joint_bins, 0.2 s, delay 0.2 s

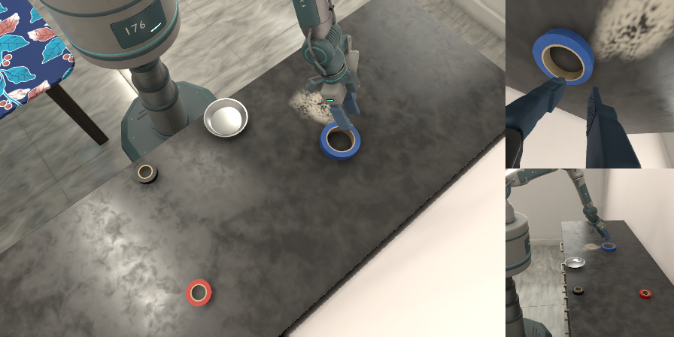R joints -27 69 87 0 -8 0, 669 321 79, 47 24 -85, -45 89 0, 40. Torso joints 330. Camera 873 -189 904, -28 22 -93, 63 78 -1

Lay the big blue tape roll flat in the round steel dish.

128 135 121 128 127 128 114 128
